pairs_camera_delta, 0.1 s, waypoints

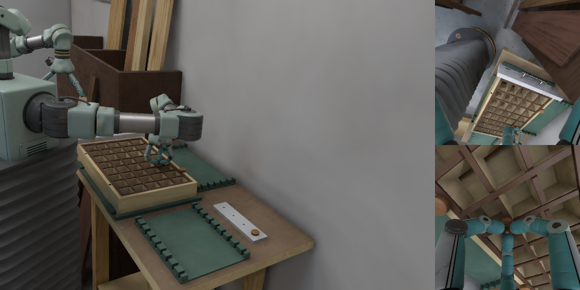R -233 73 1490, -10 93 37, -90 -25 37, 11, tips 0 -14 132, 12 7 133, -12 7 133. L -660 -225 1607, -10 93 36, 0 -37 93, 142, tips 0 109 127, 95 -55 129, -95 -55 129. Base. Camera 715, 11 -92 -37

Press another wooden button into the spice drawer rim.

R: position x=+0 y=+1 z=+1 rotation rx=+0.0 ry=+0.3 rz=+0.6 grip=+1 thumb thumb_x=+0 thumb_y=+0 thumb_z=+0 index index_x=+0 index_y=+0 index_z=+0 middle middle_x=+0 middle_y=+0 middle_z=+0 | L: position x=+0 y=+0 z=+0 rotation rx=+0.3 ry=-0.8 rz=-0.2 thumb thumb_x=+0 thumb_y=+0 thumb_z=+0 index index_x=+1 index_y=-1 index_z=-1 middle middle_x=-1 middle_y=-1 middle_z=-1 | base forward=+0 left=+0 turn_left=+0.0
